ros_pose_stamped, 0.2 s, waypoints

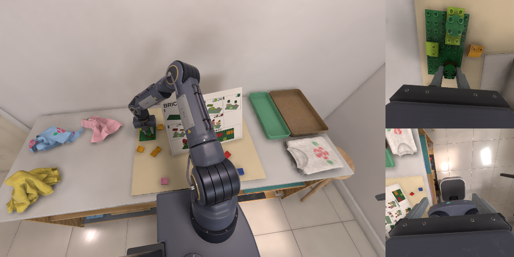R 375 33 485, 0 0 -100, 0 -100 0, 110. L -197 624 52, 0 0 -100, 100 -2 0, 30. Base. Head 82 55. Camera -19 74 831, 8 57 -82, 99 -14 0
right_pose: {position: {x: 0.3754, y: 0.0325, z: 0.4852}, orientation: {x: 1.000, y: 0.000, z: 0.000, w: 0.001}}
right_gripper: {position: 0.1100}
left_pose: {position: {x: -0.1972, y: 0.6242, z: 0.0520}, orientation: {x: 0.715, y: 0.699, z: 0.001, w: 0.001}}
left_gripper: {position: 0.0302}
base: {forward: 0.0000, left: 0.0000, turn_left: 0.000}
head: {pan: 1.430, tilt: 0.961}

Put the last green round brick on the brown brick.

right_pose: {position: {x: 0.3754, y: 0.0320, z: 0.4850}, orientation: {x: 1.000, y: 0.000, z: 0.000, w: 0.001}}
left_pose: {position: {x: -0.1983, y: 0.6242, z: 0.0549}, orientation: {x: 0.715, y: 0.699, z: 0.002, w: 0.001}}
left_gripper: {position: 0.0003}
base: {forward: 0.0000, left: -0.0001, turn_left: 0.000}
